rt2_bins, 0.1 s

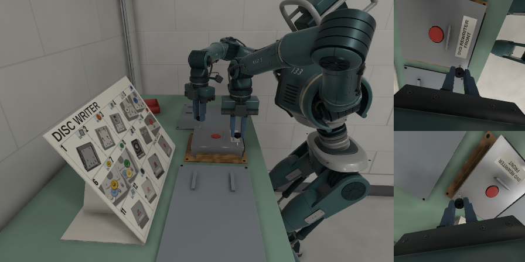R 453 76 87, 1 0 -100, -76 64 0, 21. L 319 201 86, 0 0 -100, -100 -2 0, 20. Base. Camera 385 914 448, 8 -89 -45, -100 -9 -1

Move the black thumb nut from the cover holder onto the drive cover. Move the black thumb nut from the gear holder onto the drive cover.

0 128 128 124 128 128 128 230 128 128 124 128 128 128 226 128 128 128
